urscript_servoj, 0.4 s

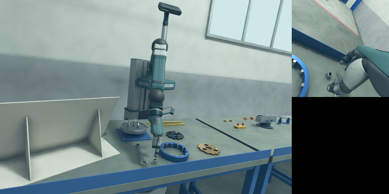R joints 41 65 79 -1 0, 582 -426 68, 0 1 -100, 76 -65 -1, 42, tips 15 9 124, 15 88 125, 6 43 75. Torso joints 828. Base. Camera 1010 -874 404, -75 63 -18, 63 77 10
servoj([0.7080, 1.1284, 1.3862, -0.0128, 0.0055])
rq_move(143)
set_thumb([0.015, 0.009, 0.124])
set_index([0.015, 0.088, 0.125])
set_middle([0.006, 0.043, 0.075])
set_torso([0.828])
set_base([0.000, 0.000, 0.0000])

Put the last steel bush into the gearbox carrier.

servoj([0.7108, 1.1394, 1.3649, -0.0088, 0.0039])
rq_move(212)
set_thumb([0.015, 0.026, 0.124])
set_index([0.015, 0.068, 0.125])
set_base([0.000, 0.000, -0.0005])
